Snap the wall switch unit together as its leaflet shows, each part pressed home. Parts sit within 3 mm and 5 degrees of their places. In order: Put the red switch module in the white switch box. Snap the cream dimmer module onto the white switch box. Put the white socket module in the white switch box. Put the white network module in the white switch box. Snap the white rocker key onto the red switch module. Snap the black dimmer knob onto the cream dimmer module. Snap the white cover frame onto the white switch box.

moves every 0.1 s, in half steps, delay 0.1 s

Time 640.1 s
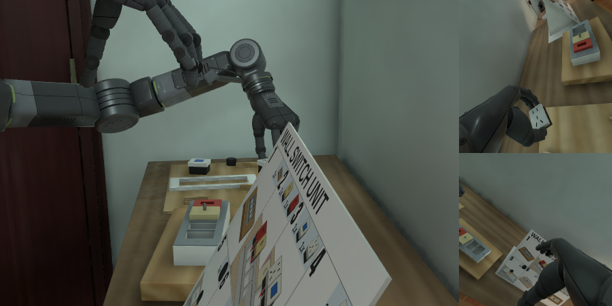C515 R477522417497600500600503506096t515488623i521606624m504606625r487607622l472604602e435506349 L521583541495600501450497587042t515483624i524426625m507426625r490459557l479459552e440556566

L472472448500480500500r499499499
L462474425500472500500
L457476410500466500500e478508521
L456480406500464500500
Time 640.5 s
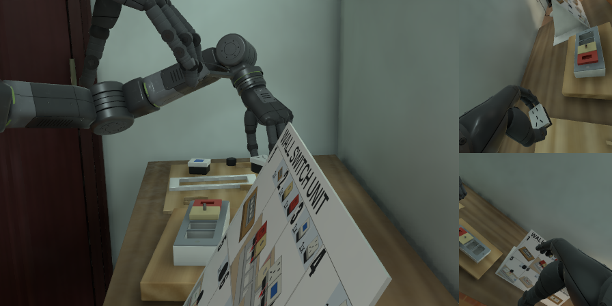C515 R477522418497600500600503506096t515488623i521606624m504606625r487607622l472604602e435506349 L517578531495600501439497579042t515483624i524425625m506426625r490458556l478458551e436558570

L456482406500464500500
L454482405499464501500
L454482407499464501500
L457482407499464501500
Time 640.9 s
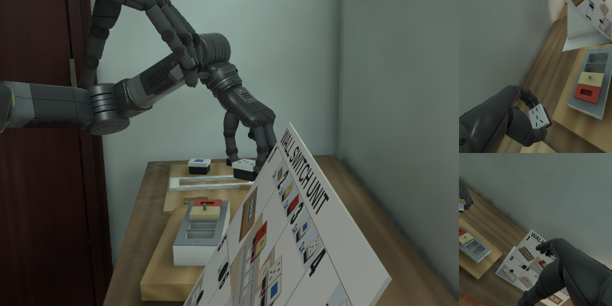C515 R477522417497600500600503506096t515488623i521606624m504606625r487607622l472604602e435506349 L508575511495600500421496561042t515483624i524425625m506426625r490458556l478458551e435559571

L457482407499464501500
L456480406500464500500
L456480409500464500500
L454486410499464501500t500485498r500499500
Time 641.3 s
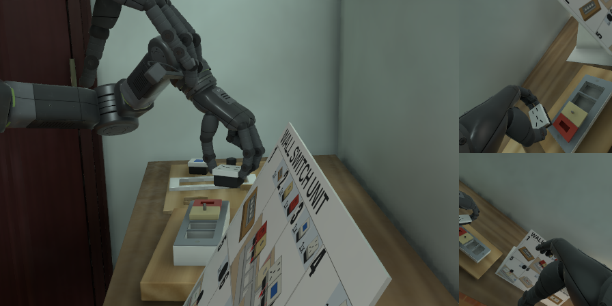C515 R477522417497600500600503506096t515488623i521606624m504606625r487607622l472604602e435506349 L500572492495600498408496539042t515483624i524425625m506426625r490458556l478458551e442558563

L458498419500466503500
L464514427501470501500e536494436
L475524447500480500500
L483528471500488500500
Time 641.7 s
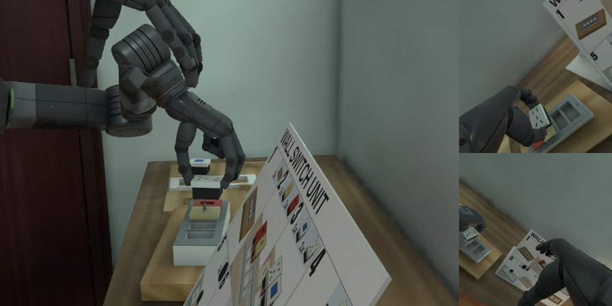C515 R477522417497600500600503506096t515488623i521606624m504606625r487607622l472604602e435506349 L492572474495600497401496515042t515483624i524426625m506426625r490457556l478458551e451556549

L492524490
L497516500
L499508501
hold
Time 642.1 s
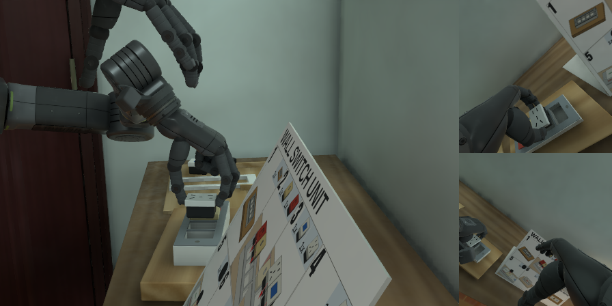C515 R477522417497600500600503506096t515488623i521606624m504606625r487607622l472604602e435506349 L490577470495600497401496510042t515483624i524426625m506426625r490457556l478458551e452558546

hold
L499498501
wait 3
L497498503
hold
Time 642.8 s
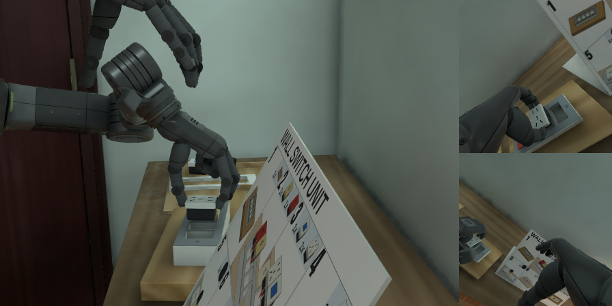C515 R477522417497600500600503506096t515488623i521606624m504606625r487607622l472604602e435506349 L490577470495600497401496510042t515483624i524426625m506426625r490457556l478458551e452559546

hold
L499498501
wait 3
L497500500
hold
hold
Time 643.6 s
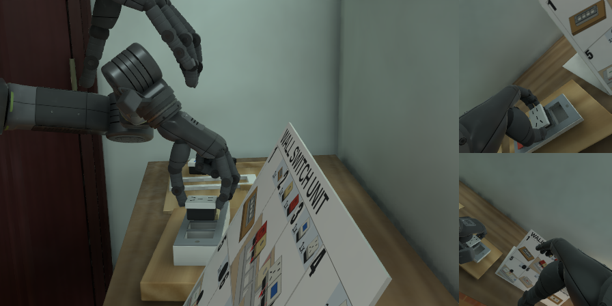C515 R477522417497600500600503506096t515488623i521606624m504606625r487607622l472604602e435506349 L490578470495600497401496510042t515483624i524426625m506426625r490457556l478458551e452559546

hold
L497504503500498500500
L497514503
L497520503500498497500
L499522501
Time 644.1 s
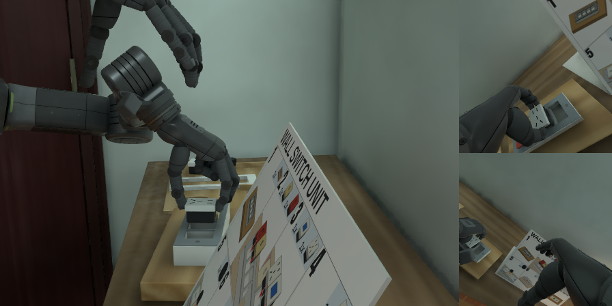C515 R477522417497600500600503506096t515488623i521606624m504606625r487607622l472604602e435506349 L490579470495600497401496509042t515483624i524426625m506426625r490457556l478458551e451560547

L499522501
L499520501
L499512501
hold
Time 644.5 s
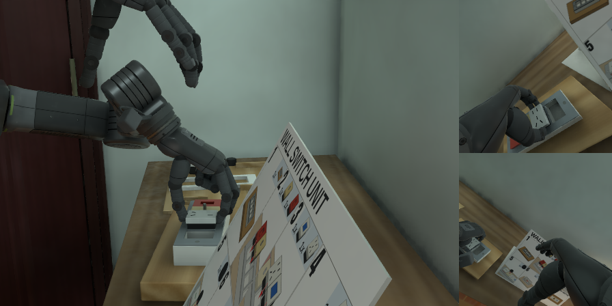C515 R477522417497600500600503506096t515488623i521606624m504606625r487607622l472604602e435506349 L490584471496600497400497509042t515483624i524426625m506426625r490457556l478458551e450563547

hold
Lt500488498i500505499m500506498
Lt500496500i500502500m500502500
Lt500501500i500499500m500499500
Lt500501500
Lt500501500i500498500m500498500
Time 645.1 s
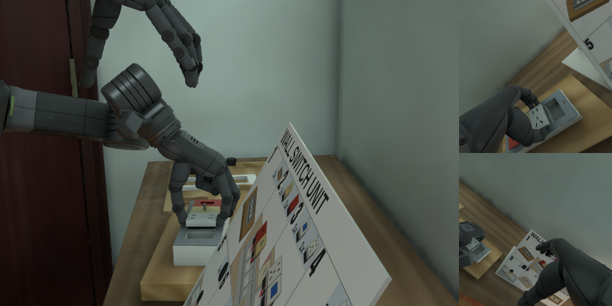C515 R477522417497600500600503506096t515488623i521606624m504606625r487607622l472604602e435506349 L490585471497600497400497509044t515485625i524425625m506426626r490457556l478458551e450563548

Lt500502500i500497500m500497500
Lt500505500i500494500m500492500r500501501l500501501
Lt500506500i500492500m500489500r500500503
Lt500504500m500490500r500501504l500501504
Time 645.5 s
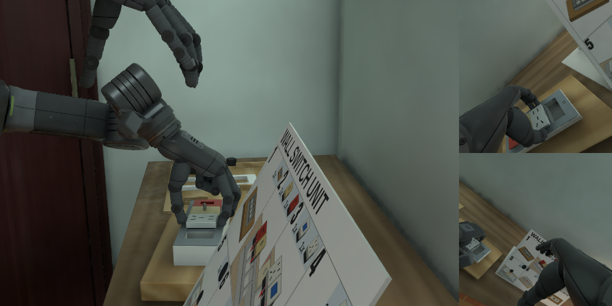C515 R477522417497600500600503506096t515488623i521606624m504606625r487607622l472604602e435506349 L490585471497600497400497509050t515487625i524422625m506422625r490457556l478458551e450563548

Lm500496500r500501503l501503505
L499496501m500501500r500502506l501502506
L499492501
L499486501m500502500r500501505l500499503
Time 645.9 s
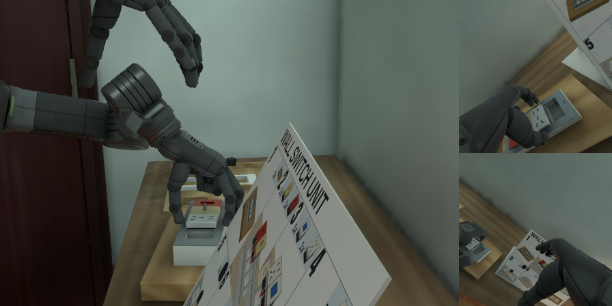C515 R477522417497600500600503506096t515488623i521606624m504606625r487607622l472604602e435506349 L490585471496600497400497509061t515491625i524416625m506413626r490459561l479461556e450563548

L494476500r500500502l500500502
L492468500l500500501
L476476503
L461494505e498484514
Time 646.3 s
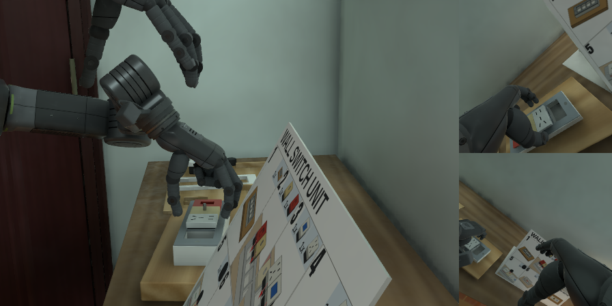C515 R477522417497600500600503506096t515488623i521606624m504606625r487607622l472604602e435506349 L490581471497600497400497509061t515491625i524416625m506415626r490460566l479461559e451561547

L469512504e495480520
L486520504e495492514
L496522502
L499516501
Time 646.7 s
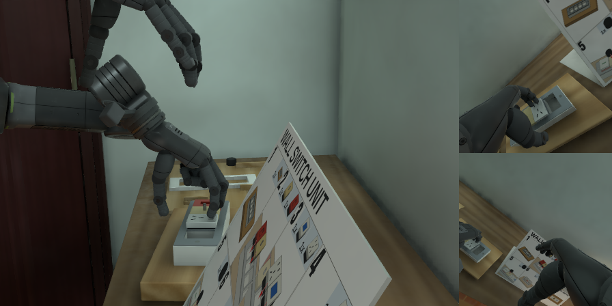C515 R477522417497600500600503506096t515488623i521606624m504606625r487607622l472604602e435506349 L484582471497600497400497509061t515491625i524416625m506415626r490460566l479461559e450559550

L497514500500500503500
hold
hold
L497482516
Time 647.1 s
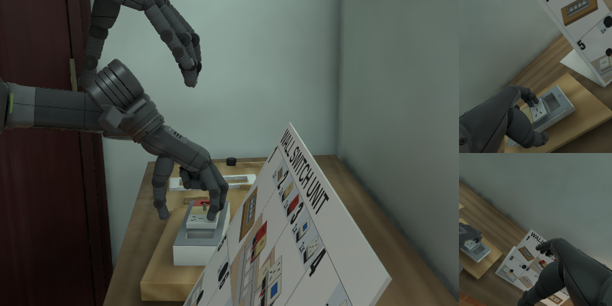C515 R477522417497600500600503506096t515488623i521606624m504606625r487607622l472604602e435507349 L485583471498600497400499509060t515491625i524416625m506416625r490460566l479461559e450559550

L496456534
L498450568500502503500
L496468596
L496486615500504500500
